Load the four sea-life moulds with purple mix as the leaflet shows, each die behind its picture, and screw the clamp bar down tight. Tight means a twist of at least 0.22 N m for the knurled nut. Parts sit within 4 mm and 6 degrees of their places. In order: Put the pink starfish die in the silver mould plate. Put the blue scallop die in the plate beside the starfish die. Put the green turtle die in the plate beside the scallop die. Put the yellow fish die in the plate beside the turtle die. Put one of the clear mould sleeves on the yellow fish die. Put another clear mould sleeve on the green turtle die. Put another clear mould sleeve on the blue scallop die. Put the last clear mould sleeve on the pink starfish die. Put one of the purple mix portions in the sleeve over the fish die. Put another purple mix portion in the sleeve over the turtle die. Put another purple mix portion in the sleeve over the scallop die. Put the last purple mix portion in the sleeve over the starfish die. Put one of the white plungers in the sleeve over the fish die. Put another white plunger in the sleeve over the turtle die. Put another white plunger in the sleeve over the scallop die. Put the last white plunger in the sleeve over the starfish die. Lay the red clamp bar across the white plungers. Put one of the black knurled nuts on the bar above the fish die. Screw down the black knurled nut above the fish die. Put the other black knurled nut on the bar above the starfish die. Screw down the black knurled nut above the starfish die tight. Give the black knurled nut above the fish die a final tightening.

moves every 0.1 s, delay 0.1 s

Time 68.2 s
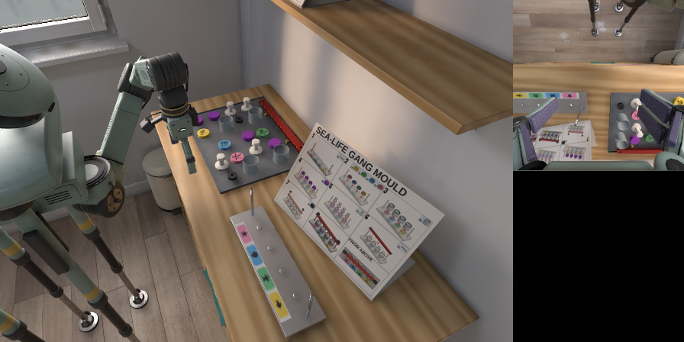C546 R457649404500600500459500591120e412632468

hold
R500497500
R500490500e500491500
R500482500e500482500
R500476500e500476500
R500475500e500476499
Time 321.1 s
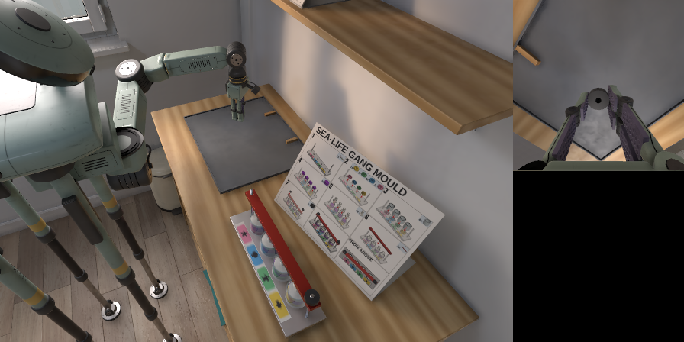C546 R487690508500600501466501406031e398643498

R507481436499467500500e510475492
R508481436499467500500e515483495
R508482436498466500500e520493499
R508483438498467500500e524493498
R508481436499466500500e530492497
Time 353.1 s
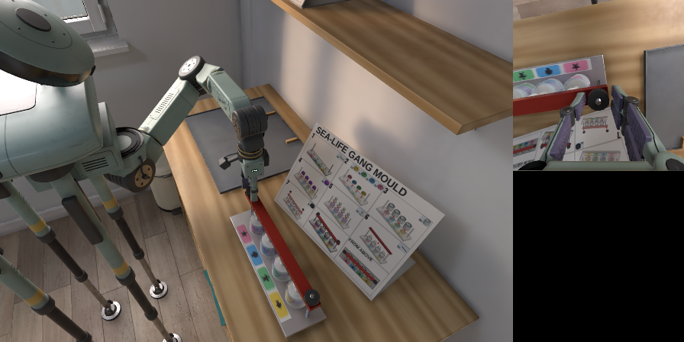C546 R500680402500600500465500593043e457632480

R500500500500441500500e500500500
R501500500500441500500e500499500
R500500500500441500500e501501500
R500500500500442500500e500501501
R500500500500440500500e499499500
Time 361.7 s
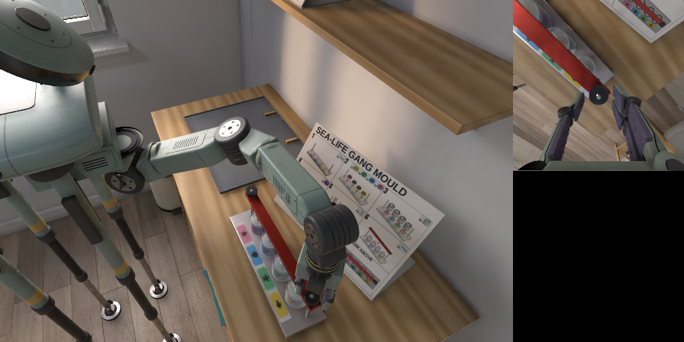C546 R535676323500600500593500464047e493633401

R500510500500499500500
R501504500
hold
hold
R501500500500506500500
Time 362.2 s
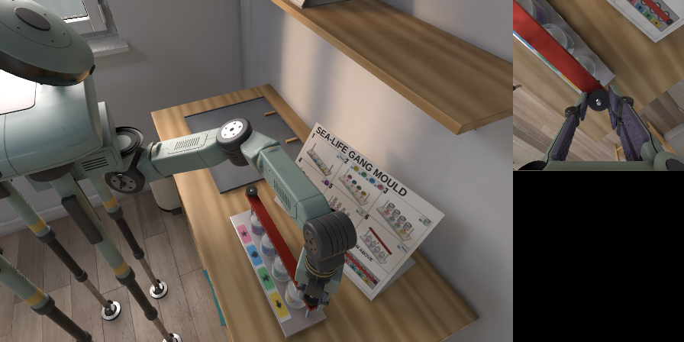C546 R535680323500600500594500465031e494635402

R501500500500511500500
R501500499499515500500
R500500499499517500500
R500500498500515500500
R500500498500512500490
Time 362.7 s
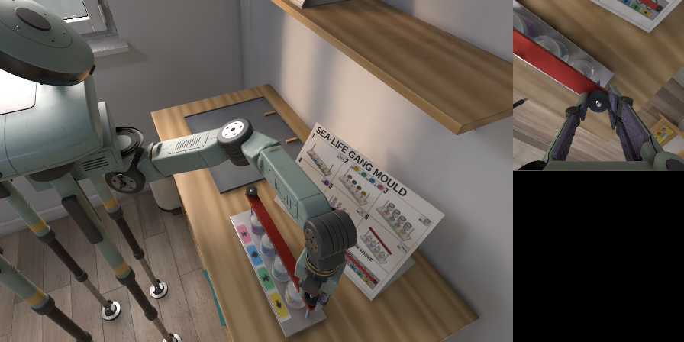C546 R535680324500600500584500447030e494635402

R500500500500499500500
hold
hold
hold
hold
R499500498499506500500
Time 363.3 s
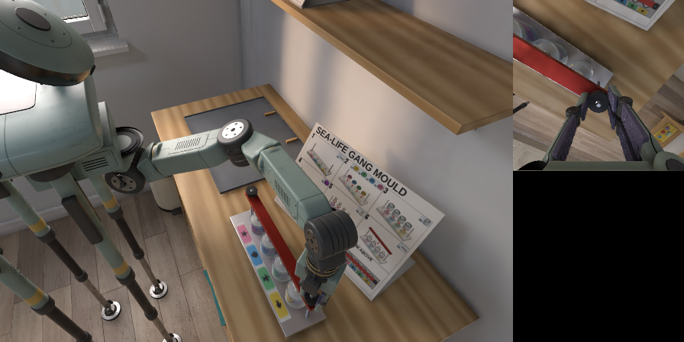C546 R535680324500600500584500445030e494635402

R498500497499514500500
R498500497499519500500
R498500497499519500500
R498500497500515500500
R498500497500511500500
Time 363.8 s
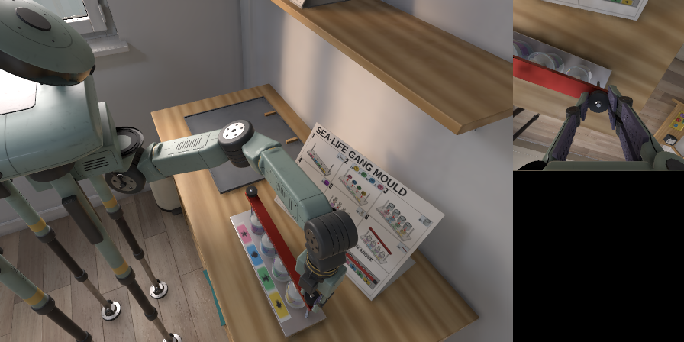C546 R536680324500600500569500428030e494636402

R498500497499509500500
R498500498499508500500
R497500498499508500500
R497500497499508500500
R497500497499509501500
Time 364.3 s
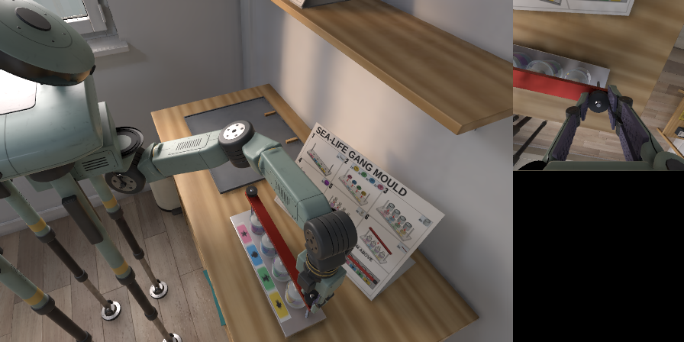C546 R536680324500600500561500420030e494636402

R497500497499509501500
R497500498499509500500
R497500498500508500500
R497500498500508501500
R497500498500508501500
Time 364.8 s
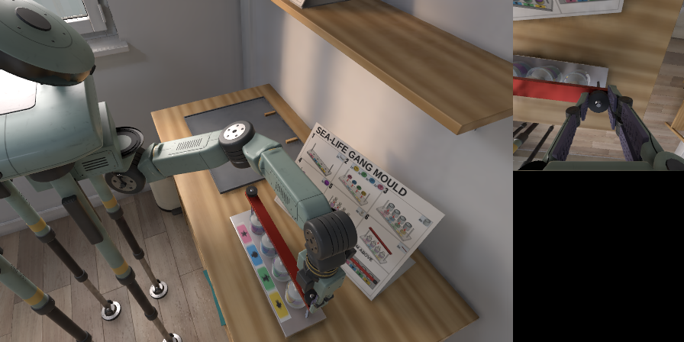C546 R536680324501600500551500414030e495637402

hold
hold
R500500500500500500500
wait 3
R499500500500500500514
R500500500500500500513
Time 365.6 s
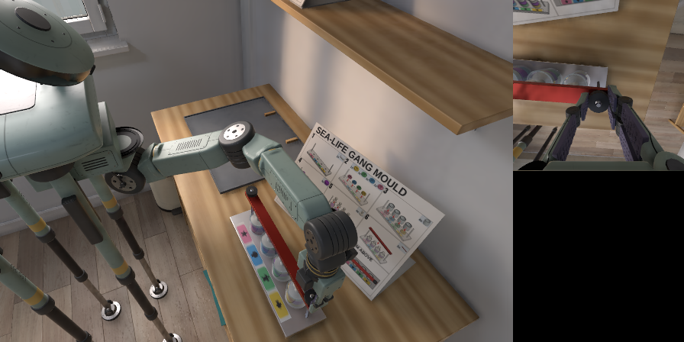C546 R536680324501600500548500412030e495637402

hold
hold
R500499500
R499494499500502500500
R497486499499503501500
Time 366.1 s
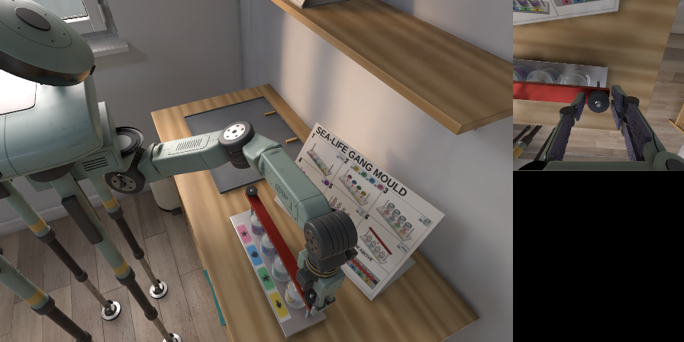C546 R536680324500600500548500412043e495637402

R496474500
R496464502500500500532
R491461505
R485465510500500500537
R483475513
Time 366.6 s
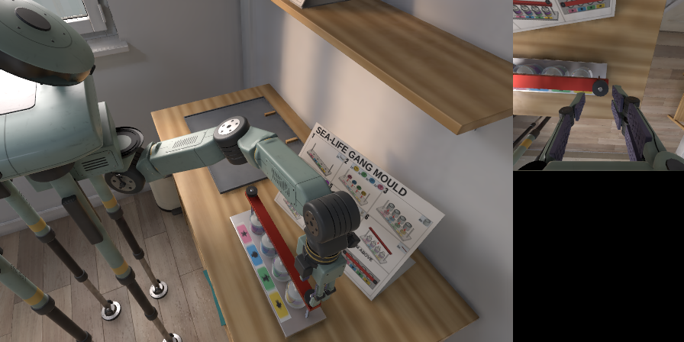C546 R533666324500600500546500411047e492631400

R486483512
R490491507
R495496503
hold
hold
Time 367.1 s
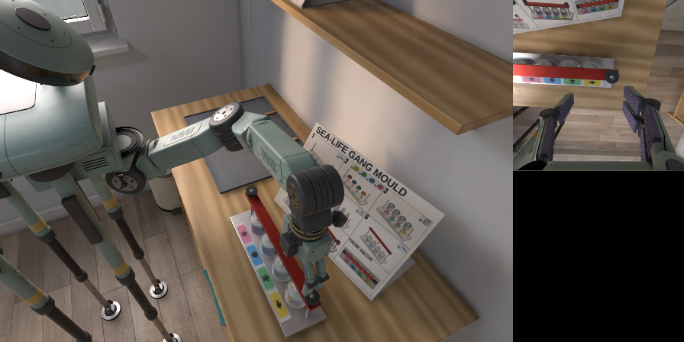C546 R527658329500600499546499411080e490626406

R500500500
hold
hold
hold
hold
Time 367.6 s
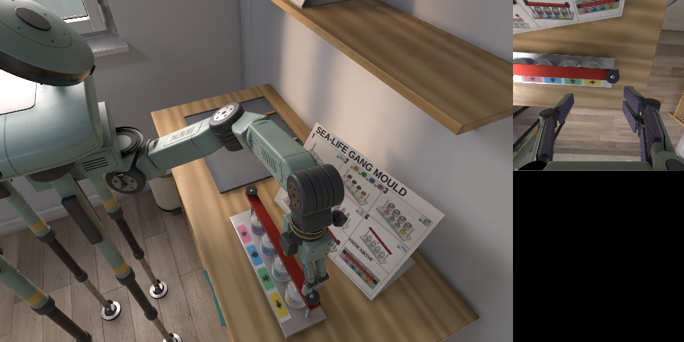C546 R527658329500600500546500411080e490626406

hold
hold
hold
hold
hold
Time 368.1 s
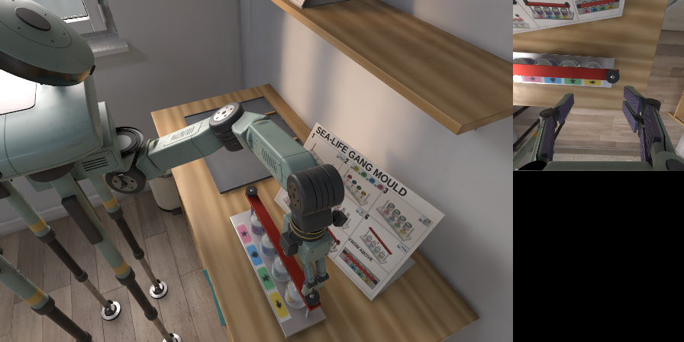C546 R527658329500600500546500411080e490626406

done
